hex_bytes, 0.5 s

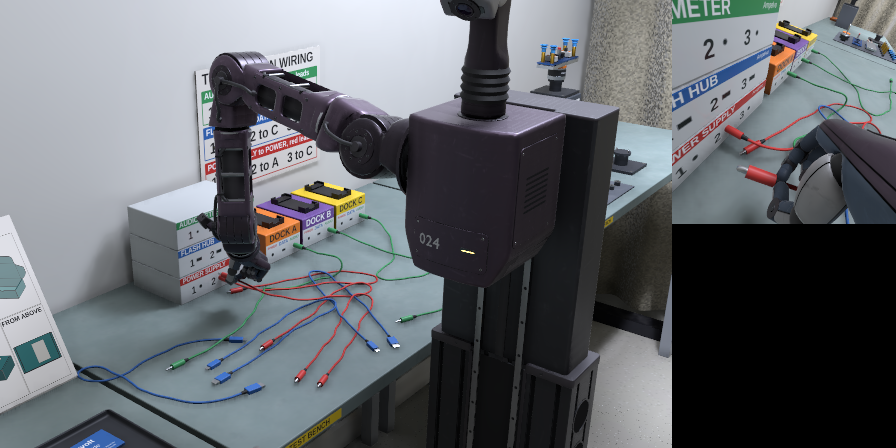R -192 731 1530, -37 91 16, 59 10 80, 0, tips 13 29 91, 16 41 91, 5 38 53, -9 36 47, -19 35 42. Base. Camera 1642, 0 37 93, 100 -1 0

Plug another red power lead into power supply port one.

86F8479D278681E939FFF800800800800800800800800800800800800800800800800800800
